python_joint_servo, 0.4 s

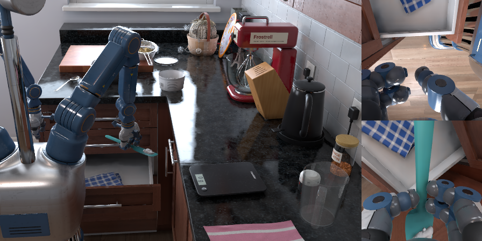R joints 29 26 -12 138 25 -10 -26, 306 -366 738, 22 -6 -97, 74 -64 21, 8, tips 0 -15 107, 15 16 111, -15 16 110. L joints -31 40 -12 131 -33 21 53, 339 49 781, 0 0 -100, -100 0 0, 7, tips 0 2 115, 15 -28 96, -15 -28 95. Torso joints 83. Camera -1348 -395 1664, 89 -11 -44, -11 -99 3
right.servo_j([0.498, 0.459, -0.218, 2.417, 0.428, -0.178, -0.453])
right.gripper.move(0.008)
right.move_thumb(0.000, -0.015, 0.107)
right.move_index(0.015, 0.016, 0.111)
right.move_middle(-0.015, 0.016, 0.110)
left.servo_j([-0.534, 0.693, -0.209, 2.279, -0.571, 0.362, 0.920])
left.gripper.move(0.007)
left.move_thumb(0.000, 0.002, 0.115)
left.move_index(0.015, -0.028, 0.096)
left.move_middle(-0.015, -0.028, 0.095)
torso.move(0.083)

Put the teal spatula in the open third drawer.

right.servo_j([0.704, 0.681, -0.060, 2.333, 0.269, -0.327, -0.377])
right.gripper.move(0.000)
right.move_thumb(0.000, -0.010, 0.104)
right.move_index(0.015, 0.008, 0.104)
right.move_middle(-0.015, 0.011, 0.106)
left.servo_j([-0.530, 0.691, -0.206, 2.278, -0.569, 0.366, 0.917])
left.move_index(0.015, -0.028, 0.095)
left.move_middle(-0.015, -0.027, 0.095)
